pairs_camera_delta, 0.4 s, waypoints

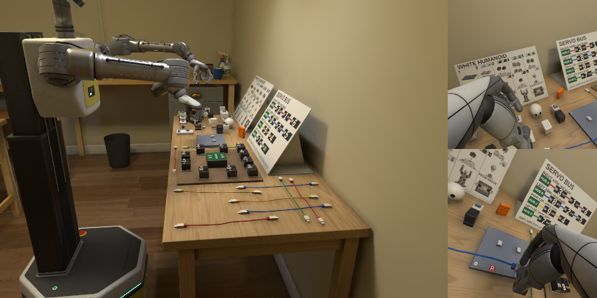R -146 -127 1565, -1 94 35, 98 8 -17, 0, tips 18 40 123, 19 63 124, 7 48 71, -11 46 63. L -122 -375 1801, 4 100 -8, -99 3 -11, 16, tips 16 -28 122, 18 -74 123, 7 -47 80, -11 -43 71. Base. Camera 1285, 1 -94 -35

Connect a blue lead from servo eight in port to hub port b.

R: position x=+34 y=-79 z=-20 rotation rx=-0.2 ry=-0.1 rz=+0.0 thumb thumb_x=+2 thumb_y=+18 thumb_z=-9 index index_x=+4 index_y=-19 index_z=-11 middle middle_x=+0 middle_y=+0 middle_z=-2 ring ring_x=+0 ring_y=+0 ring_z=-1 | L: position x=+0 y=+0 z=+0 rotation rx=+0.1 ry=+0.0 rz=+0.0 thumb thumb_x=+0 thumb_y=+0 thumb_z=-1 index index_x=+0 index_y=+0 index_z=+0 middle middle_x=+0 middle_y=+0 middle_z=+0 ring ring_x=+0 ring_y=+0 ring_z=+1 | base forward=+0 left=+0 turn_left=+0.0
